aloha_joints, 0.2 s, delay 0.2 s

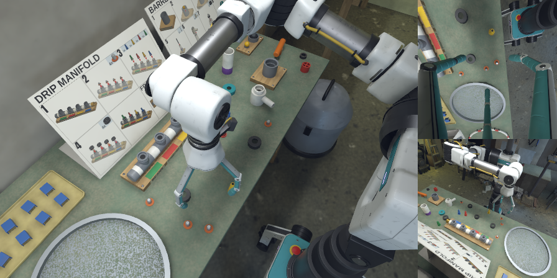R joints 110 8 -92 98 -76 88 131, 398 130 164, 0 0 -100, -74 67 0, 116, tips 0 -64 200, 56 33 200, -55 32 200. Torso joints 278. Base. Camera 223 403 827, 29 -49 -82, -85 -52 1
[1.920, 0.139, -1.608, 1.706, -1.331, 1.539, 2.291, 0.66, 0.000, -0.064, 0.200, 0.056, 0.033, 0.200, -0.055, 0.032, 0.200, 0.278, 0.000, 0.000, 0.000]

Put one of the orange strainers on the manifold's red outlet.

[1.858, 0.078, -1.661, 1.724, -1.400, 1.473, 2.346, 0.46, 0.000, -0.045, 0.200, 0.040, 0.023, 0.200, -0.039, 0.022, 0.200, 0.278, 0.000, 0.000, 0.000]
